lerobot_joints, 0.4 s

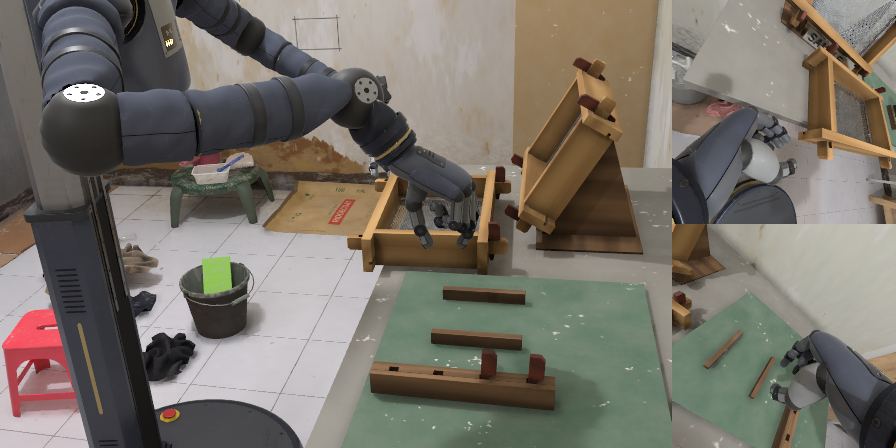R joints 45 71 -54 107 49 -59 47, 544 -383 978, 0 0 -100, 99 -12 0, 16, tips 15 25 124, 16 69 125, 6 43 74, -10 40 66, -21 39 59. L joints 27 57 -60 86 -57 34 -161, 469 197 844, -24 -90 -37, -87 3 50, 24, tips 15 -27 124, 21 -67 125, 4 -66 125, -13 -67 122, -28 -69 109. Torso joints 773. Camera 472 -1287 1413, -7 91 -41, 100 4 -8
{"right_j1.pos": 45.3, "right_j2.pos": 71.1, "right_j3.pos": -54.5, "right_j4.pos": 107.0, "right_j5.pos": 48.7, "right_j6.pos": -59.2, "right_j7.pos": 47.1, "right_grip.pos": 17, "right_thumb_x.pos": 15.3, "right_thumb_y.pos": 25.2, "right_thumb_z.pos": 123.9, "right_index_x.pos": 15.7, "right_index_y.pos": 69.0, "right_index_z.pos": 124.8, "right_middle_x.pos": 6.2, "right_middle_y.pos": 43.5, "right_middle_z.pos": 73.5, "right_ring_x.pos": -9.9, "right_ring_y.pos": 40.2, "right_ring_z.pos": 65.6, "right_little_x.pos": -21.5, "right_little_y.pos": 39.2, "right_little_z.pos": 59.3, "left_j1.pos": 27.4, "left_j2.pos": 56.8, "left_j3.pos": -59.9, "left_j4.pos": 85.8, "left_j5.pos": -57.5, "left_j6.pos": 34.1, "left_j7.pos": -161.1, "left_grip.pos": 25, "left_thumb_x.pos": 14.9, "left_thumb_y.pos": -27.3, "left_thumb_z.pos": 124.0, "left_index_x.pos": 20.7, "left_index_y.pos": -66.8, "left_index_z.pos": 125.4, "left_middle_x.pos": 4.4, "left_middle_y.pos": -66.3, "left_middle_z.pos": 125.2, "left_ring_x.pos": -12.6, "left_ring_y.pos": -67.0, "left_ring_z.pos": 121.6, "left_little_x.pos": -27.5, "left_little_y.pos": -69.2, "left_little_z.pos": 108.9, "t1.pos": 772.9}

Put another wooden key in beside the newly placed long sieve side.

{"right_j1.pos": 46.5, "right_j2.pos": 68.8, "right_j3.pos": -55.8, "right_j4.pos": 104.7, "right_j5.pos": 41.7, "right_j6.pos": -67.8, "right_j7.pos": 63.1, "right_grip.pos": 15, "right_thumb_x.pos": 15.3, "right_thumb_y.pos": 26.3, "right_thumb_z.pos": 124.3, "right_index_x.pos": 14.7, "right_index_y.pos": 69.1, "right_index_z.pos": 125.3, "right_middle_x.pos": 6.2, "right_middle_y.pos": 43.2, "right_middle_z.pos": 73.1, "right_ring_x.pos": -9.9, "right_ring_y.pos": 40.2, "right_ring_z.pos": 66.6, "right_little_x.pos": -20.4, "right_little_y.pos": 39.2, "right_little_z.pos": 58.7, "left_j1.pos": 27.4, "left_j2.pos": 56.7, "left_j3.pos": -59.9, "left_j4.pos": 85.7, "left_j5.pos": -57.4, "left_j6.pos": 34.1, "left_j7.pos": -161.1, "left_grip.pos": 25, "left_thumb_x.pos": 15.0, "left_thumb_y.pos": -27.1, "left_thumb_z.pos": 124.1, "left_index_x.pos": 20.7, "left_index_y.pos": -66.7, "left_index_z.pos": 125.4, "left_middle_x.pos": 4.4, "left_middle_y.pos": -66.5, "left_middle_z.pos": 125.2, "left_ring_x.pos": -12.6, "left_ring_y.pos": -67.4, "left_ring_z.pos": 121.6, "left_little_x.pos": -27.6, "left_little_y.pos": -69.4, "left_little_z.pos": 108.9, "t1.pos": 773.2}
